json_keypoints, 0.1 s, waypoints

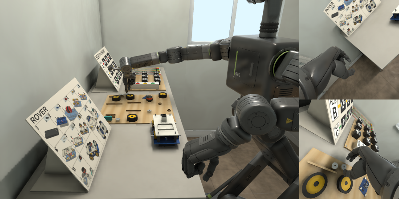R 507 -613 50, 0 0 -100, -27 -96 0, 35, tips 15 22 125, 23 72 125, 6 72 125, -10 40 66, -21 40 59. L 428 381 152, 0 0 -100, -91 42 0, 15, tips 15 -26 124, 16 -68 125, 6 -44 74, -10 -40 66, -21 -39 60. Base. Camera 641 809 551, -18 -91 -38, -98 20 0
{"right": {"points": [506.9, -613.5, 170.4, 514.6, -586.8, 50.4, 499.6, -640.0, 50.4], "thumb": [14.9, 21.6, 124.6], "index": [23.4, 72.0, 125.5], "middle": [6.2, 71.8, 125.4], "ring": [-9.9, 40.4, 65.7], "little": [-21.1, 39.6, 59.3]}, "left": {"points": [428.1, 380.9, 272.1, 412.1, 388.1, 152.1, 443.6, 373.4, 152.0], "thumb": [15.1, -26.0, 124.4], "index": [15.6, -67.7, 125.3], "middle": [6.2, -43.7, 73.9], "ring": [-10.1, -40.0, 66.2], "little": [-21.2, -39.4, 59.5]}, "base": [0.0, 0.0, 0.000]}

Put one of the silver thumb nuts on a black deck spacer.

{"right": {"points": [508.7, -611.4, 169.1, 516.3, -585.0, 49.2, 501.4, -637.9, 49.1], "thumb": [15.2, 21.6, 124.6], "index": [23.4, 71.6, 125.4], "middle": [6.2, 72.0, 125.3], "ring": [-9.9, 40.4, 65.3], "little": [-20.8, 39.5, 59.2]}, "left": {"points": [428.4, 381.6, 271.8, 412.5, 388.2, 151.8, 443.9, 374.1, 151.8], "thumb": [15.3, -25.8, 124.5], "index": [15.5, -67.5, 125.2], "middle": [6.1, -43.2, 73.4], "little": [-21.8, -39.5, 59.0]}, "base": [0.3, 0.6, 0.000]}
